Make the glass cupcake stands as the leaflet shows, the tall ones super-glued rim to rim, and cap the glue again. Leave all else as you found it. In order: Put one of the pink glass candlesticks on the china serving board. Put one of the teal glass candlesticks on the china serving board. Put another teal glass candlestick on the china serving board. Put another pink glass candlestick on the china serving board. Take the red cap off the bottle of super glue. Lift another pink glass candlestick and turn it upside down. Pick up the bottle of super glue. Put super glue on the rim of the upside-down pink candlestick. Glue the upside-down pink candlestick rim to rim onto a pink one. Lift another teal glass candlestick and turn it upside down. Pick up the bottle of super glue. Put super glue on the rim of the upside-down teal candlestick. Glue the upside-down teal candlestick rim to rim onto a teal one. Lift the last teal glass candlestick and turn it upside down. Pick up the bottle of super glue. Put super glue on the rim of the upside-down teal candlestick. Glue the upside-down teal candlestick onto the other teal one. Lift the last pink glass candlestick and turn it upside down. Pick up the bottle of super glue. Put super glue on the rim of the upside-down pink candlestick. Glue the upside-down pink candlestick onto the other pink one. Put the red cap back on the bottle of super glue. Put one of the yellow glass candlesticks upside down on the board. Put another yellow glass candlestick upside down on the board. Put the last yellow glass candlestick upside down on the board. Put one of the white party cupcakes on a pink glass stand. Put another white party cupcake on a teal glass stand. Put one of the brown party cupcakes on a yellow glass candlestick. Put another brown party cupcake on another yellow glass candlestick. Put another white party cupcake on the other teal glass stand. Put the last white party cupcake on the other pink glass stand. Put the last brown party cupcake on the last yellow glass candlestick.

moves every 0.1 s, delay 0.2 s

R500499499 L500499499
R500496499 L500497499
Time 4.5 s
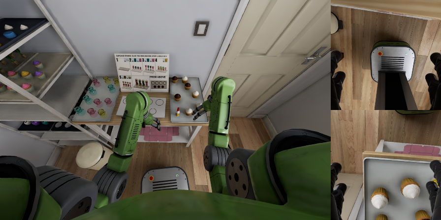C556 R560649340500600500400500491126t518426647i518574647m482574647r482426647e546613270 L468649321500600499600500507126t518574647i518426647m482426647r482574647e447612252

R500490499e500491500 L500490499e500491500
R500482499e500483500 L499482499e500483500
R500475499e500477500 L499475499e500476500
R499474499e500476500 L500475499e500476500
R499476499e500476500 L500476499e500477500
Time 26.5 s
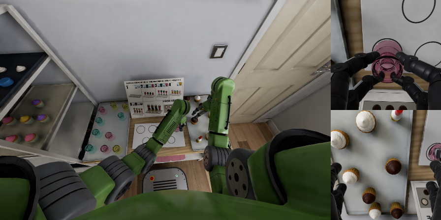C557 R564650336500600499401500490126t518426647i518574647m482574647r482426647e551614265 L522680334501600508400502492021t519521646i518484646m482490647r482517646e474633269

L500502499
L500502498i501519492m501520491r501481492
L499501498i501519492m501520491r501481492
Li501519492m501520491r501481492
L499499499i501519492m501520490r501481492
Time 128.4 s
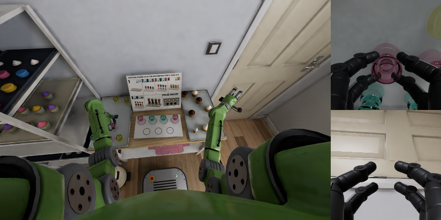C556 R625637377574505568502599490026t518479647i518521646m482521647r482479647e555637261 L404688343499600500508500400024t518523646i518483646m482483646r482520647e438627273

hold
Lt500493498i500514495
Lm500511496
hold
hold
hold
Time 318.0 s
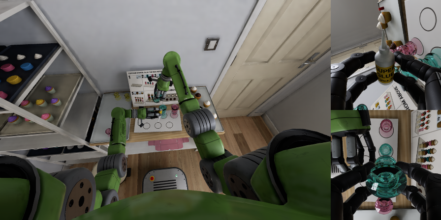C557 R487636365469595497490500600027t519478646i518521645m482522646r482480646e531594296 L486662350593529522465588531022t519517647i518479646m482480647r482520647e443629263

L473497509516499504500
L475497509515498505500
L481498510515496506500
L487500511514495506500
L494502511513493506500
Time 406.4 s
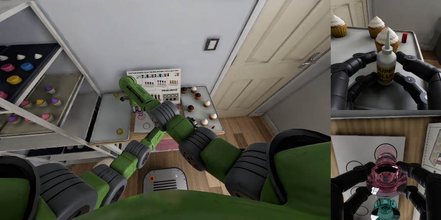C557 R450669362502600502490498599027t518478646i518521646m482522646r482481646e499593304 L555693344594526522523501403023t519520646i518481646m482481646r482519647e468629275

R501501499i503483494m503480493r503518493
R501501499i503483494m503480493r503518493
R501501498i503483495m503480493r503518493
R501501498i503483495m503480493r503518493
Ri503483495m503480493r503518493
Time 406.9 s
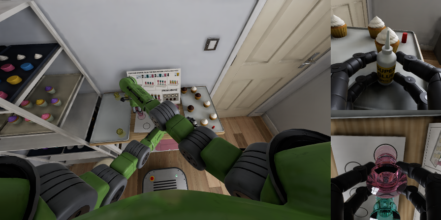C557 R450670362502600502490498599027t518478646i518521646m482522646r482481646e498594304 L555693344594526522523501403023t519520646i518481646m482481646r482519647e468629275

R500501499i503483495m503480493r503518493
R500501499i503483494m503480493r503518493
R501498498i503483494m503480493r503518493
Ri503483494m503480493r503518493
Ri503483495m503480493r503518493
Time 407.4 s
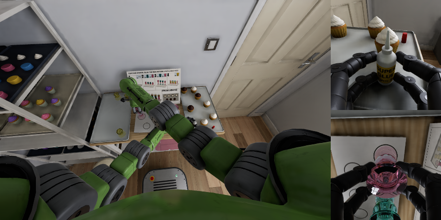C557 R450671363502600502490498599027t518478646i518521646m482522646r482481646e498594304 L555693344594526522523501403023t519520646i518481646m482481646r482519647e468629275

Ri503483495m503480493r503518493
Ri503483495m503480493r503518493
Ri503483494m503480493r503518493 Lt499496499i500505499m500505499
Ri503483494m503480493r503518493
R501499499i503483494m503480493r503518493
R501501499i503483495m503480493r503518493
R501502499i503483495m503480493r503518493
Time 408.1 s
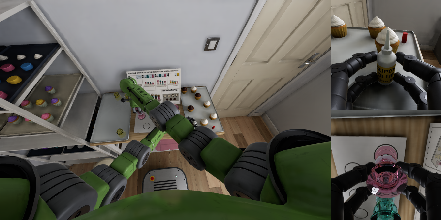C557 R450671362502600502490498599027t518478646i518521646m482522646r482481646e498594304 L555693344594526522523501403023t518520646i518481647m482480647r482519647e468629275

R501503499i503483495m503480493r503518493
Ri503483495m503480493r503518493
Ri503483495m503480493r503518494
Ri503483495m503480493r503518494
Ri503484495m503480493r503518493
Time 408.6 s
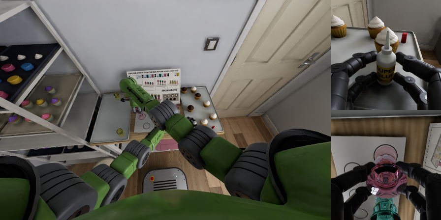C557 R450671363502600502490498599026t518478646i518521646m482521646r482481646e498593305 L555693345594526522523502403023t518520646i518481647m482480647r482519647e468629276

R501502498i503484495m503480493r503518493
Ri503484495m503480493r503518493
Ri503483495m503480493r503518494
Ri503484495m503480493r503518494
Ri503484495m503480493r503518494
Ri503484495m503480493r503518493
Ri503483495m503480493r503518493
Ri503483495m503480493r503518494
Ri503483495m503480493r503518494
Ri503484495m503480493r503518494
Ri503484495m503480493r503518494
Ri503483495m503480493r503518494
Ri503483495m503480493r503518494
Ri503483495m503480493r503518494
Ri503483495m503480493r503518494
Ri503483495m503480493r503518494
Ri503483495m503480493r503518494
Ri503483495m503480493r503518494
Ri503483495m503480493r503518494
Ri503483495m503480493r503518494
Ri503483494m503480493r503518493
Ri503483494m503480493r503518493
Ri503483495m503480493r503518494
Ri503484495m503480493r503518494 Lt501496499i499506498m499506498r499494499
Ri503484495m503480493r503518494
Ri503483495m503480493r503518494
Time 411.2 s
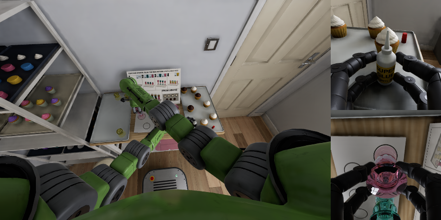C557 R450671363502600502490498599026t518478646i518521646m482521646r482481646e498593305 L555693345594526522523502403023t518519646i518481647m482480647r482519647e468629276

Ri503483495m503480493r503518494
Ri503483495m503480493r503518494
Ri503483495m503480493r503518494
Ri503483495m503480493r503518494
Ri503483495m503480493r503518494
Ri503483495m503480493r503518494
Ri503483495m503480493r503518494
Ri503483495m503480493r503518494
Ri503483495m503480493r503518494
Ri503483495m503480493r503518494
Ri503483495m503480493r503518494
Ri503483495m503480493r503518494
Ri503483495m503480493r503518494
Ri503483495m503480493r503518494
Ri503483495m503480493r503518494
Ri503483495m503480493r503518494
Ri503483495m503480493r503518494
Ri503483495m503480493r503518494
Ri503483495m503480493r503518494
Ri503483495m503480493r503518494
Ri503483495m503480493r503518494 Li499505499m499505499r499493498
Ri503483495m503480493r503518494
Ri503483495m503480493r503518494
Ri503483495m503480493r503518494 Li499506498m499506498r499494498
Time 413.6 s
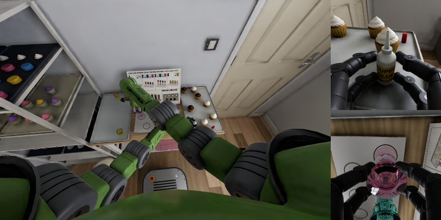C557 R450671363502600502490498599026t518478646i518521646m482521646r482481646e498593305 L555693344594526522523502403023t519519646i518481647m482480647r482519647e468629276

Ri503483495m503480493r503518494
Ri503483495m503480493r503518494
Rt499514495i503483495m503480493r503518494
Ri503483495m503480493r503518494
Ri503483495m503480493r503518494
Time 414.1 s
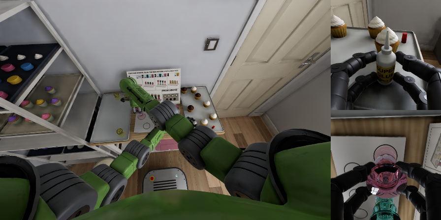C557 R450671363502600502490498599026t518478646i518521646m482521646r482481646e498593305 L555693344594526522523502403022t519519646i518481647m482480647r482519647e468629276

Ri503483495m503480493r503518494
Ri503483495m503480493r503518494
Ri503483494m503480493r503518494
Ri503483494m503480493r503518494
Ri503483495m503480493r503518494
Ri503483495m503480493r503518494
Ri503483495m503480493r503518494
Ri503483494m503480493r503518494
Ri503483494m503480493r503518494
Ri503483494m503480493r503518494
Ri503483495m503480493r503518494
Ri503483495m503480493r503518494
Ri503483495m503480493r503518494
Ri503483494m503480493r503518494
Ri503483494m503480493r503518494
Ri503483494m503480493r503518494
Ri503483495m503480493r503518494
Ri503483495m503480493r503518494
Ri503483495m503480493r503518494
Ri503483494m503480493r503518494
Ri503483494m503480493r503518494
Ri503483494m503480493r503518494
Ri503483495m503480493r503518494
Ri503483495m503480493r503518494
Ri503483495m503480493r503518494
Ri503483494m503480493r503518494
Ri503483494m503480493r503518494
Ri503483494m503480493r503518494
Ri503483495m503480493r503518494
Ri503483495m503480493r503518494
Ri503483495m503480493r503518494
Ri503483494m503480493r503518494
Ri503483494m503480493r503518494
Ri503483494m503480493r503517494
Ri503483495m503480493r503518494
Ri503483495m503480493r503518494
Ri503483495m503480493r503518494
Ri503483494m503480493r503517494
Ri503483494m503480493r503517494
Ri503483494m503480493r503517494
Ri503483495m503480493r503517494
Ri503483495m503480493r503517494
Ri503483495m503480493r503517494
Ri503483494m503480493r503517494
Ri503483494m503480493r503517494
Ri503483494m503480493r503517494
Ri503483495m503480493r503517494
Ri503483495m503480493r503517494
Ri503483495m503480493r503517494
Ri503483494m503480493r503517494
Ri503483494m503480493r503517494
Ri503483494m503480493r503517494
Ri503483495m503480493r503517494
Ri503483495m503480493r503517494
Ri503483495m503480493r503517494
Ri503483494m503480493r503517494
Ri503483494m503480493r503517494
Ri503483494m502480493r503517494
Ri503483495m502480493r503517494
Ri503483495m502480493r503517494 Lt499496498m500505498r500493497
Ri503483495m502480493r502517494
Ri503483494m502480493r502517494
Ri502483494m502480493r502517494
Ri502483494m502480493r502517494
Ri502483495m502480493r502517494
Ri502483495m502480493r502517494
Ri502483494m502480493r502517494
Ri502483494m502480493r502517494
Ri502483494m502480493r502517494
Ri502483494m502480493r502517494
Ri502483495m502480493r502517494
Ri502483495m502480493r502517494
Ri502483494m502480493r502517494
Ri502483494m502480493r502517494
Ri502483494m502480493r502517494
Ri502483494m502480493r502517494 Lm499506498
Ri502483494m502480493r502517494 Lm499506498
Ri502483494m502480493r502517494 Lt501497499i499506498m499506498
Ri502483494m502480493r502517494 Li499506498m499506498
Ri502483494m502480493r502517494 Li499506498m499506498
Ri502483494m502480492r502517494 Li499506498m499506498r499494498
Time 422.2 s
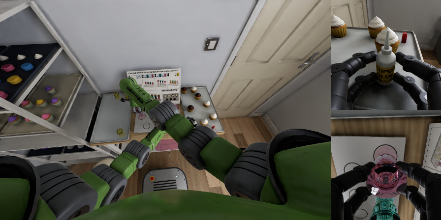C557 R450671363502600502490498599026t518478646i518521646m482521646r482481646e498593305 L555693344594526522523501403023t519519646i518481647m482480646r482518646e468629276

Ri502483494m502480492r502517494
Ri502483494m502480493r502517494
Ri502483494m502480493r502517494
Ri502483494m502480493r502517494
Ri502483494m502480493r502517494
Ri502483494m502480493r502517494
Ri502483494m502480493r502517494
Ri502483494m502480493r502517494
Ri502483494m502480493r502517494
Ri502483494m502480493r502517494
Ri502483494m502480493r502517494
Ri502483495m502480493r502517495
Ri502483495m502480493r502517495
Ri502483494m502480493r502517494
Ri502483494m502480493r502517494
Ri502483494m502480493r502517494
Ri502483494m502480493r502517494
Ri502483494m502480493r502517494
Ri502483494m502480493r502517494
Ri502483494m502480493r502517494
Ri502483494m502480493r502517494
Ri502483494m502480493r502517494
Ri502483494m502480493r502517494
Ri502483495m502480493r502517495
Ri502483495m502480493r502517495
Ri502483494m502480493r502517494
Ri502483494m502480493r502517494
Ri502483494m502480493r502517494
Ri502483494m502480493r502517494
Ri502483494m502480493r502517494
Ri502483494m502480493r502517494
Ri502483494m502480493r502517494
Ri502483494m502480493r502517494
Ri502483495m502480493r502517495
Ri502483495m502480493r502517495
Ri502483494m502480493r502517494
Ri502483494m502480493r502517494
Ri502483494m502480493r502517494
Ri502483494m502480493r502517494
Ri502483494m502480493r502517494
Ri502483494m502480493r502517494
R501501498i502483494m502480493r502517494
R501499498i502483495m502480493r502517495
R501498498i502483494m502480493r502517494
R501497498i502483494m502480493r502517494
Ri502483494m502480493r502517494
Ri502483494m502480493r502517494
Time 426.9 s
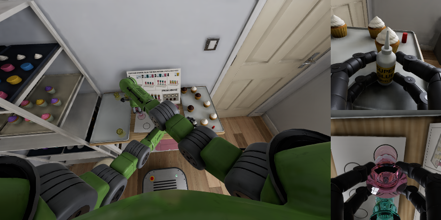C557 R450671362502600502490498599027t518478646i518521646m482521646r482481646e498594304 L555693344594526522523501403022t519519646i518481647m482480646r482519646e468629275

Ri502483494m502480493r502517494
R501497499i502483494m502480493r502517494
Ri502483494m502480493r502517494
Ri502483494m502480493r502517494
Ri502483494m502480493r502517494
Ri502483494m502480493r502517494
Ri502483494m502480493r502517494
Ri502483494m502480493r502517494
Ri502483494m502480493r502517494
Ri502483494m502480493r502517494
Ri502483494m502480493r502517494
Ri502483494m502480493r502517494
Ri502483495m502480493r502517494
Ri502483495m502480493r502517494
Ri502483494m502480493r502517494
Ri502483494m502480493r502517494
R501499499i502483494m502480493r502517494
R501500499i502483494m502480493r502517494
Ri502483494m502480493r502517494
R501500498i502483494m502480493r502517494
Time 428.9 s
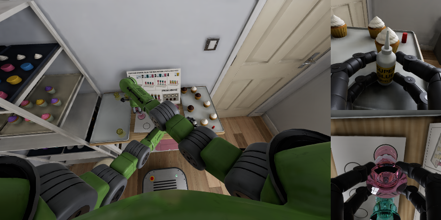C557 R450671362502600502490498599027t518478646i518521646m482521646r482481646e498593304 L555693344594526522523501403022t519519646i518481647m482480646r482519646e468629275

R501501498i502483494m502480493r502517494
Ri502483494m502480493r502517494
R501499499i502483494m502480493r502517494
Ri502483494m502480493r502517494
Ri502483494m502480493r502517494
Ri502483495m502480493r502517494
Ri502483495m502480493r502517494
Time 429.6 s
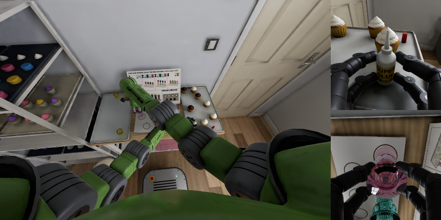C557 R450671363502600502490498599027t518478646i518521646m482521646r482481646e498593305 L555693344594526522523501403022t519519646i518481647m482480646r482519646e468629275

Ri502483495m502480493r502517494
Rt500511496i502486496m502484495r502514496
R501499498t500504499i501495499m501494499r501505499
Rt500499500i500501500m500501500r500499500
Rm500501500
Rt500498500i500502500m500502500r500498500
Rt500498500i500502500m500502500r500497500
Rt500495500i500505500m500505500r500493500
Rt500489500i500513500m500512500r500485500
R501499499t500485500i500520500m500519499r500481500
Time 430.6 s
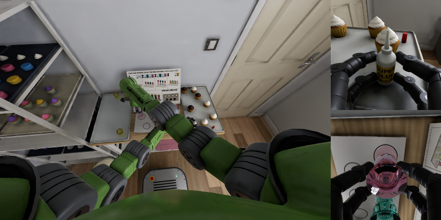C557 R450671362502600502490498599034t519474646i518524646m482525646r482477646e498593304 L555693344594526522523501403022t519519646i518481647m482480646r482519646e468629275

Ri500515500m500515500r500486500
Ri500508500m500508500
Ri500501500m500501500
Rm500499500
hold
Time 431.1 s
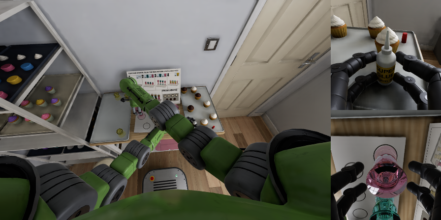C557 R450671363502600502490498599066t519460646i518541646m482541646r482460646e498593304 L555693344594526522523501403022t519519646i518481647m482480646r482519646e468629275

hold
R501498498
R501496499
R501493499 Lt499496499i500507498m500505499r500494499
R501490499
R501490498
R501488498
R501488499
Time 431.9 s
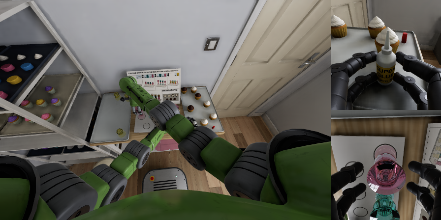C557 R450668363502600502490498599066t519460646i518541646m482541646r482460646e499593304 L555693344594526522523501403022t518519646i518481647m482480646r482519647e468629275

R501487499
R503486499
R507486499
R513484500
R520483500
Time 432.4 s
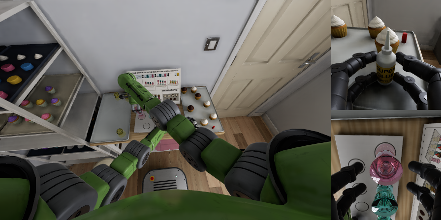C557 R451661363502600502490498599066t519459646i518541646m482541646r482459646e500591303 L555693344594526522523501403022t518519646i518481647m482480646r482519647e468629275

R530485500
R538488500499499500500
R546491499
R552494499499499500500
R555497499499498500500e531515491
